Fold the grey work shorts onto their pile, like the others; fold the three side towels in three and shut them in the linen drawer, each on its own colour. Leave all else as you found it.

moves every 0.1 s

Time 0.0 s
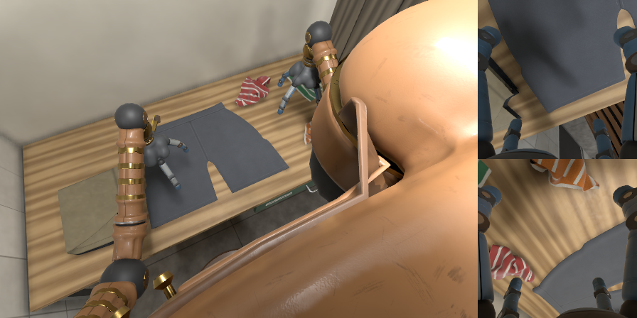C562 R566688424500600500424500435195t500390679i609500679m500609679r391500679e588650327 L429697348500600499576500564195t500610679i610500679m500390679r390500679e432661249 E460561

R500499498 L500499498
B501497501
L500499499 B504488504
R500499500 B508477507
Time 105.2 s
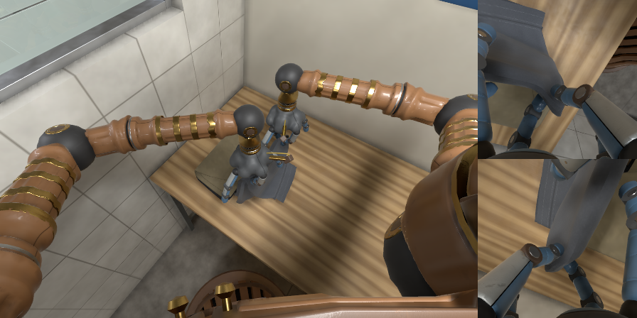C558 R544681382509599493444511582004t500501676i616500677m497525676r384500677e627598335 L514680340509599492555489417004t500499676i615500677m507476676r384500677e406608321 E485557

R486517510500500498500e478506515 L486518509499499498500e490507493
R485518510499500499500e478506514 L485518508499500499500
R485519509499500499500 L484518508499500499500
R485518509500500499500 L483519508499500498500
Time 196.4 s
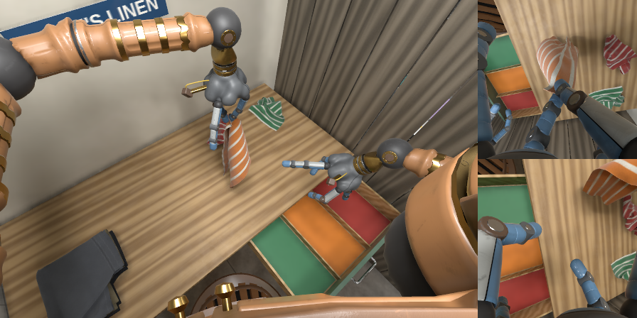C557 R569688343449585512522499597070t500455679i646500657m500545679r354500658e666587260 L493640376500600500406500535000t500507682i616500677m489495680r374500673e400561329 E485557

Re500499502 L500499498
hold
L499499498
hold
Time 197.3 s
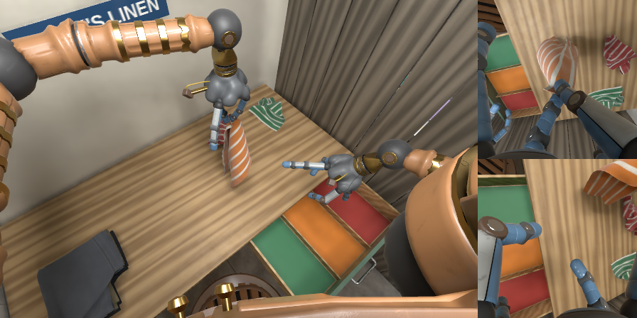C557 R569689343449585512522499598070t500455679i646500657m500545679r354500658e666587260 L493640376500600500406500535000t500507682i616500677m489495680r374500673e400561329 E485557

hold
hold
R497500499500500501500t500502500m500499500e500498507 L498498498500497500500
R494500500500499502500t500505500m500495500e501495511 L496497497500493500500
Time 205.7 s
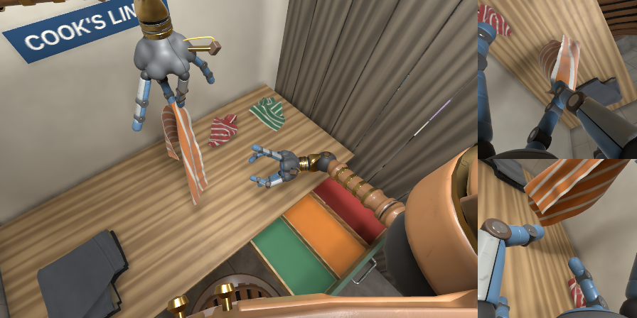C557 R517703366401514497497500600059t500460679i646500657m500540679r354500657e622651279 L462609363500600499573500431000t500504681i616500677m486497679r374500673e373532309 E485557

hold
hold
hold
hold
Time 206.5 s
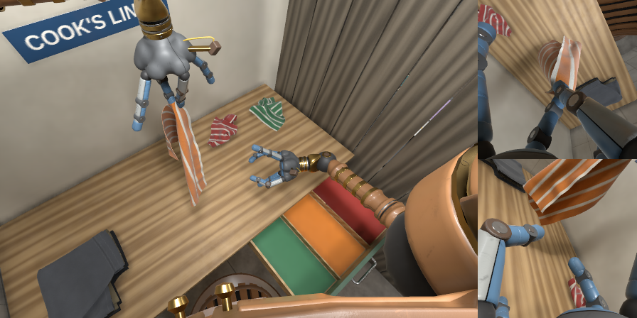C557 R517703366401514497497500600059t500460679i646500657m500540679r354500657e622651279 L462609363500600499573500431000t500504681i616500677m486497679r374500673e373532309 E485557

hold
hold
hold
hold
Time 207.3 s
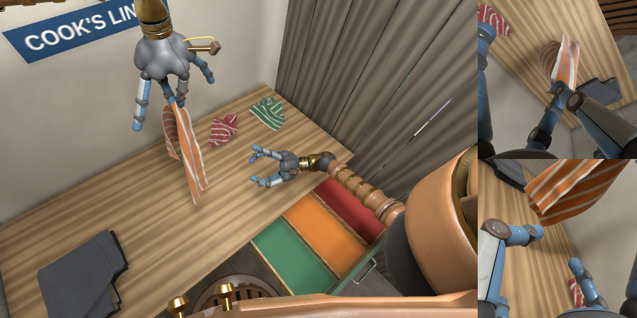C557 R517703366401514497497500600059t500460679i646500657m500540679r354500657e622651279 L462609363500600499573500431000t500504681i616500677m486497679r374500673e373532309 E485557

hold
hold
hold
hold
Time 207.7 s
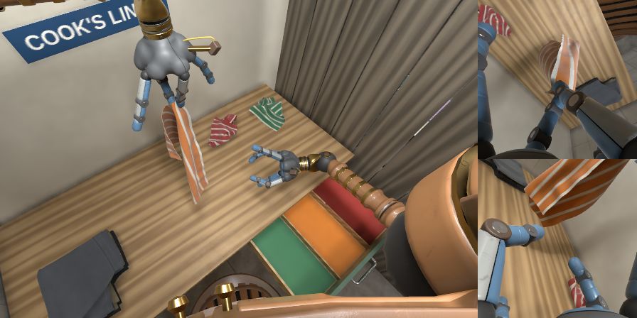C557 R517703366401514497497500600059t500460679i646500657m500540679r354500657e622651279 L462609363500600499573500431000t500504681i616500677m486497679r374500673e373532309 E485557

hold
hold
hold
hold
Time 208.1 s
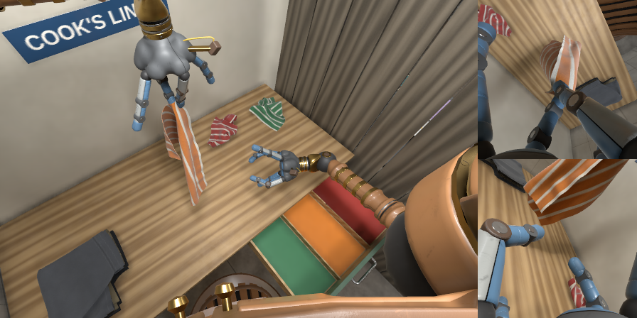C557 R517703366401514497497500600059t500460679i646500657m500540679r354500657e622651279 L462609363500600499573500431000t500504681i616500677m486497679r374500673e373532309 E485557

hold
hold
hold
hold
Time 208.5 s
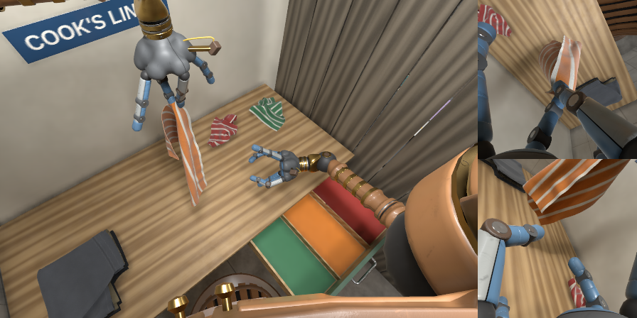C557 R517703366401514497497500600059t500460679i646500657m500540679r354500657e622651279 L462609363500600499573500431000t500504681i616500677m486497679r374500673e373532309 E485557

hold
hold
hold
hold
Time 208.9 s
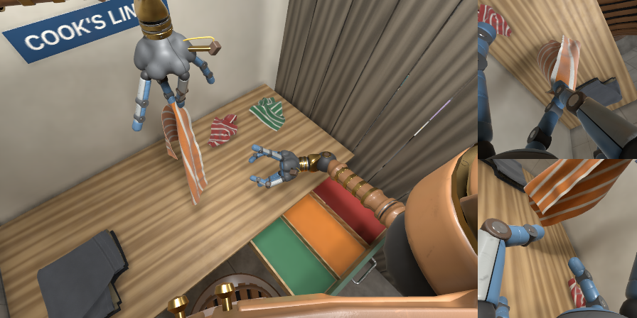C557 R517703366401514497497500600059t500460679i646500657m500540679r354500657e622651279 L462609363500600499573500431000t500504681i616500677m486497679r374500673e373532309 E485557

hold
hold
hold
hold
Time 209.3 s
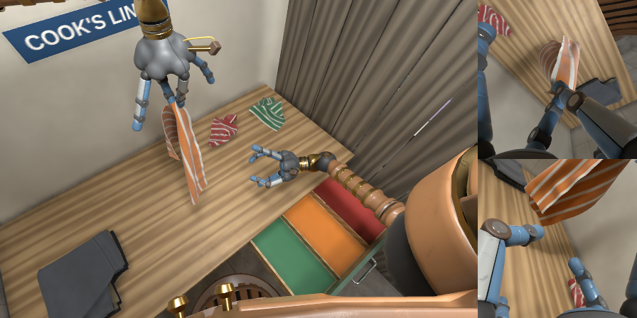C557 R517703366401514497497500600059t500460679i646500657m500540679r354500657e622651279 L462609363500600499573500431000t500504681i616500677m486497679r374500673e373532309 E485557

hold
hold
hold
hold
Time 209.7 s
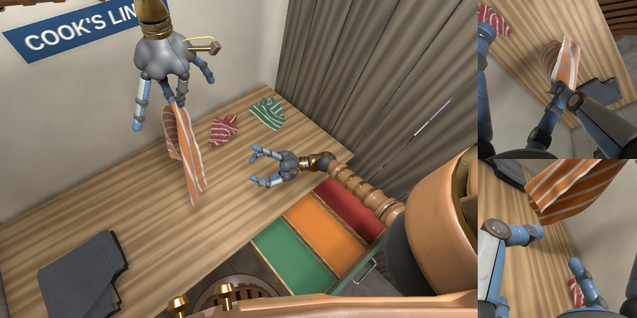C557 R517703366401514497497500600059t500460679i646500657m500540679r354500657e622651279 L462609363500600499573500431000t500504681i616500677m486497679r374500673e373532309 E485557

hold
hold
hold
hold
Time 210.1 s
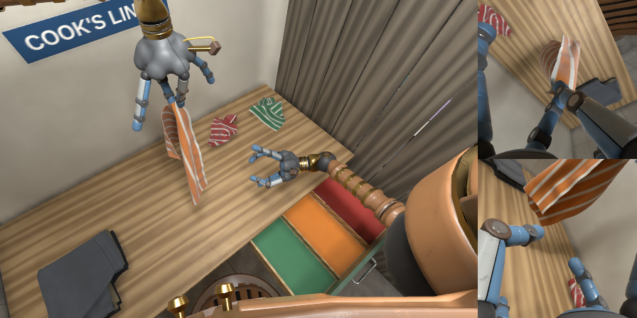C557 R517703366401514497497500600059t500460679i646500657m500540679r354500657e622651279 L462609363500600499573500431000t500504681i616500677m486497679r374500673e373532309 E485557

hold
hold
hold
hold
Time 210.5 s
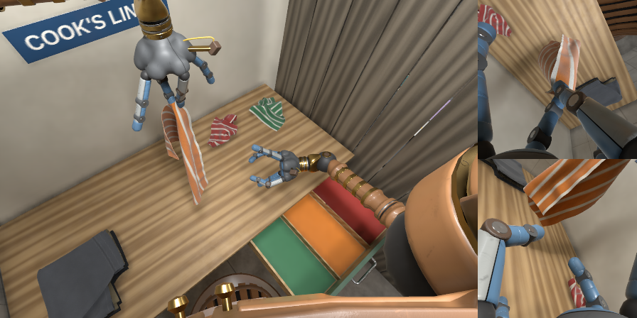C557 R517703366401514497497500600059t500460679i646500657m500540679r354500657e622651279 L462609363500600499573500431000t500504681i616500677m486497679r374500673e373532309 E485557

hold
hold
hold
hold
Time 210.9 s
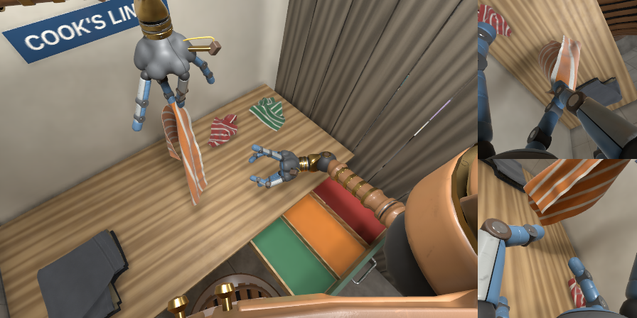C557 R517703366401514497497500600059t500460679i646500657m500540679r354500657e622651279 L462609363500600499573500431000t500504681i616500677m486497679r374500673e373532309 E485557

hold
hold
hold
hold
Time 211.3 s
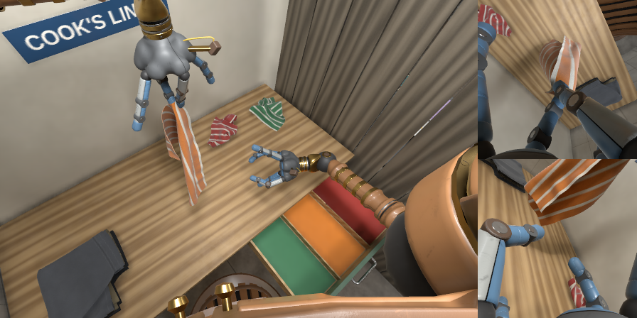C557 R517703366401514497497500600059t500460679i646500657m500540679r354500657e622651279 L462609363500600499573500431000t500504681i616500677m486497679r374500673e373532309 E485557

hold
hold
hold
hold
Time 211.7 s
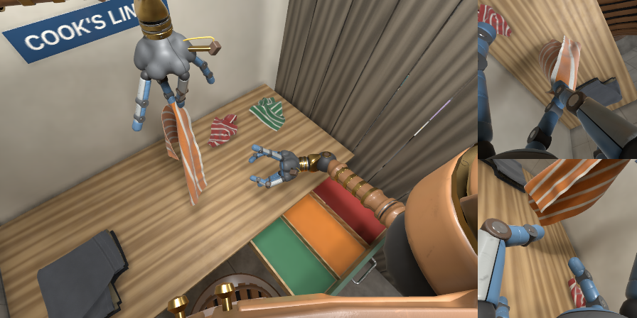C557 R517703366401514497497500600059t500460679i646500657m500540679r354500657e622651279 L462609363500600499573500431000t500504681i616500677m486497679r374500673e373532309 E485557

hold
hold
hold
hold
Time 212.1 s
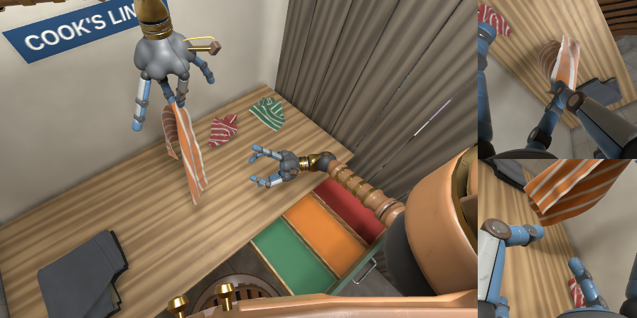C557 R517703366401514497497500600059t500460679i646500657m500540679r354500657e622651279 L462609363500600499573500431000t500504681i616500677m486497679r374500673e373532309 E485557

hold
hold
hold
hold
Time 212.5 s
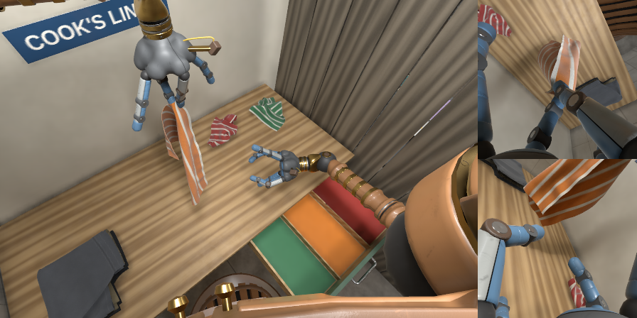C557 R517703366401514497497500600059t500460679i646500657m500540679r354500657e622651279 L462609363500600499573500431000t500504681i616500677m486497679r374500673e373532309 E485557

hold
R494500500500497500500t500504500m500497500
R487502501500494500500t500505500m500496500e492498524
R479505502500491500500t500505500m500496500e486498534
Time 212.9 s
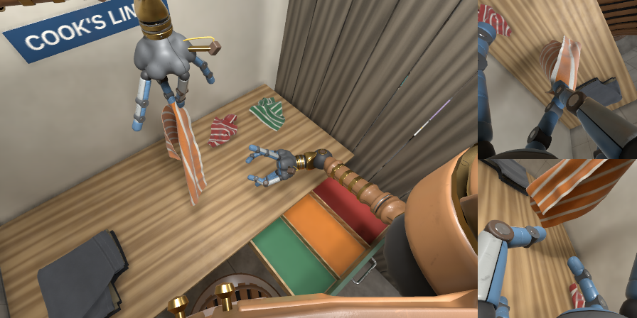C557 R513704367401513490490500600052t500464679i646500657m500537679r354500657e621651284 L462609363500600500573500431000t500504681i616500677m486497679r374500673e373532309 E485557

R475506504500489500500t500505500m500496500e479499540
R472507503500488500500t500504500m500496500e475499542
R472507501500488500500m500496500e473497541
R474506498500488501500t500505498i498500502m500493497r502500502e471496540
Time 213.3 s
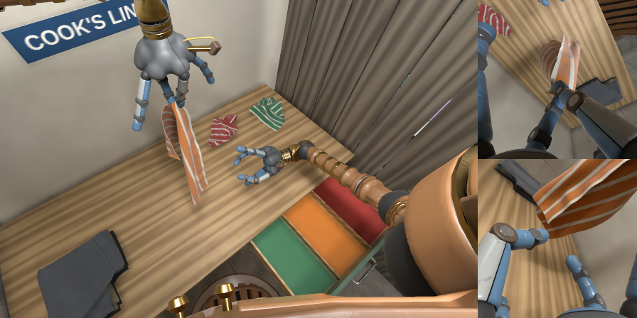C558 R502707367405512471471500596043t500469679i646500657m500532679r354500657e611650301 L462609363500600499573500431000t500504681i616500677m486497679r374500673e373532308 E485557

R475504497500488501500t500501500i499500500m500499500r499500500e470494538
R474504496500488500500t500504498i498500501m500495498r501500501e467493538
R473504496500487500500t500508496i495500504m500489495r505500505
R473505494500487500500t500500501i502500499m500500501r501500500
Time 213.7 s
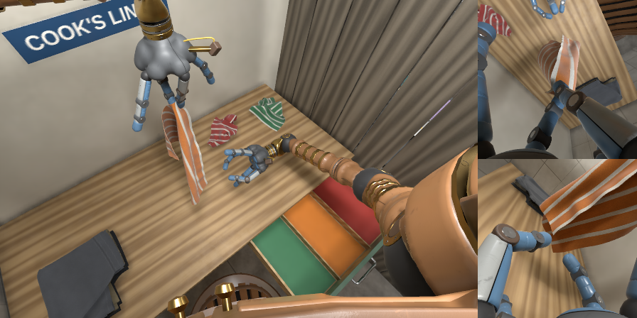C557 R491710366413511453452500588028t500476675i643500660m500524675r358500661e596648318 L462609363500600500573500431000t500504681i616500677m486497679r374500673e373532308 E485557

R473505491500488500500t500501500i498500502m500498499r500500499
R474505489500491500500t500493503i503500498m500507504r496500496
R476505488500495500500
R478504485e484501505
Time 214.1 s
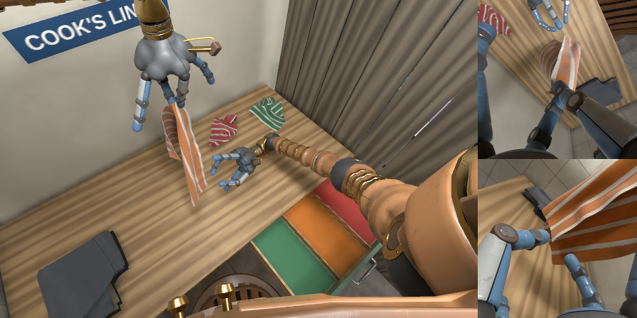C558 R480713361419510442442500582040t500470679i645500658m500530679r355500658e582647325 L463609363500600499573500431000t500504681i616500677m486497679r374500673e374532308 E485557

R479503484501500500500
R480504485
R481506486
R484504488
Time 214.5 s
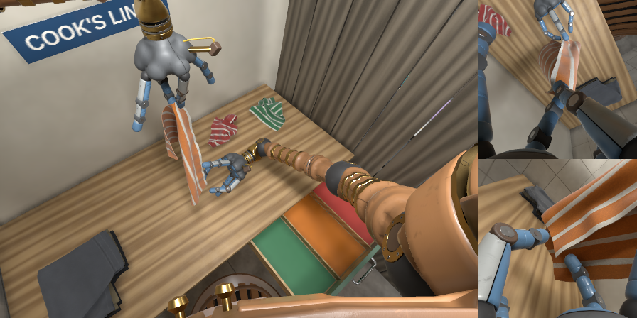C557 R471715355419510442442500582042t500469679i646500658m500530679r355500658e579649324 L462609363500600500573500431000t500504681i616500677m486497679r374500673e373532308 E485557

R488501491
R494499494
R499499497
hold
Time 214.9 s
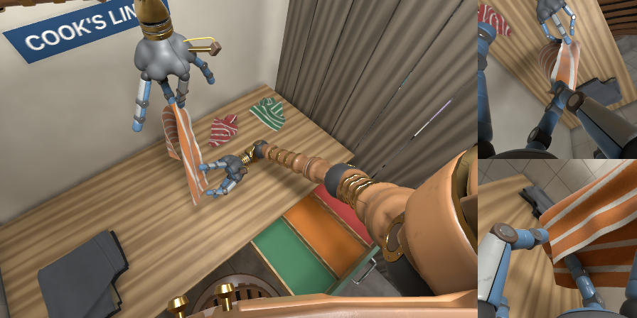C557 R469715353419510443442500582042t500469679i646500658m500530679r355500658e578650323 L462609363500600499573500431000t500504681i616500677m486497679r374500673e374532308 E485557

hold
hold
hold
hold
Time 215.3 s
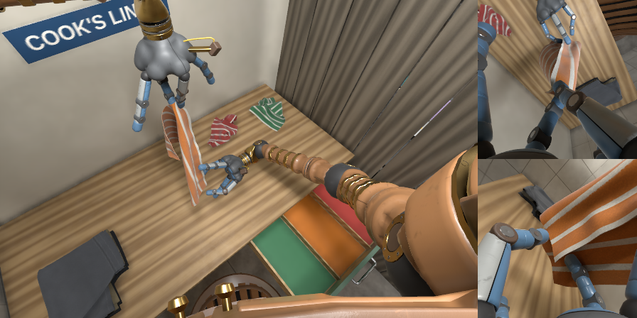C557 R469716353419510443442500582042t500469679i646500658m500530679r355500658e578650323 L462609363500600500573500431000t500504681i616500677m486497679r374500673e374532308 E485557

hold
hold
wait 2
Rt500502500m500498500
Rt500505500m500495500
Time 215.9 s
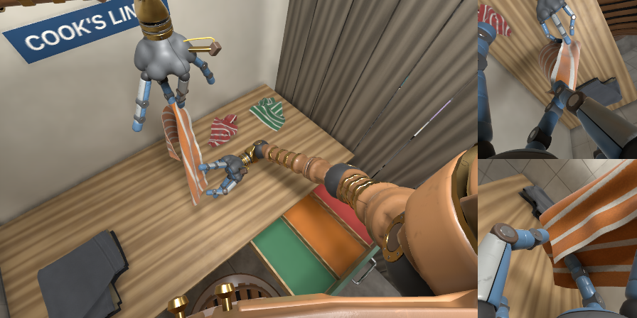C557 R469716353419510443442500582040t500470679i646500658m500530679r355500658e578650323 L462609363500600500573500431000t500504681i616500677m486497679r374500673e374532308 E485557

Rt500505500m500495500
Rt500505500m500495500
Rt500505500m500495500
Rt500505500m500495500
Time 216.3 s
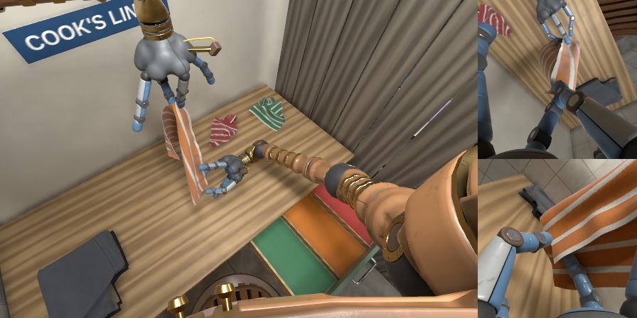C557 R469716353419510443442500582027t500477679i646500658m500523679r355500658e578650323 L462609363500600500573500431000t500504681i616500677m486497679r374500673e374532308 E485557

Rt500505500m500494500
Rt500505500m500494500
Rt500505500m500494500
Rt500505500m500494500
